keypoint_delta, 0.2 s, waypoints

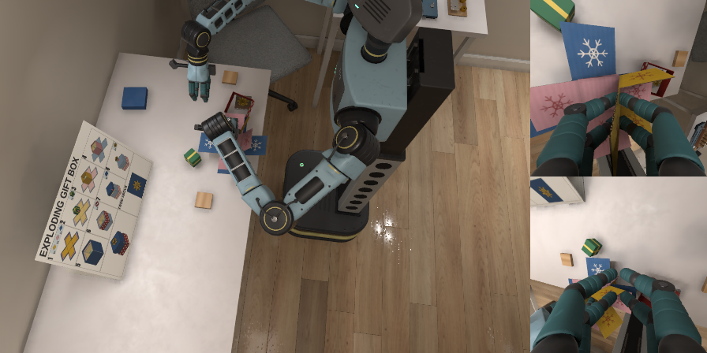R -188 1132 733, -4 94 -33, 9 33 94, 2, tips 19 -9 131, 19 10 131, -19 9 131, -19 -10 131. L -91 1183 626, 10 91 41, 10 -42 90, 0, tips 18 5 128, 19 -5 129, -19 -4 130, -19 6 129. Base. Camera 2118, 2 93 37, 100 -2 0

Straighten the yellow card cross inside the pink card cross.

R503505494501500499502503508t500500500i500500500m500500500r500500499 L501501507500504493500503492t500481489i500528480m500536470r500468476 B500500500
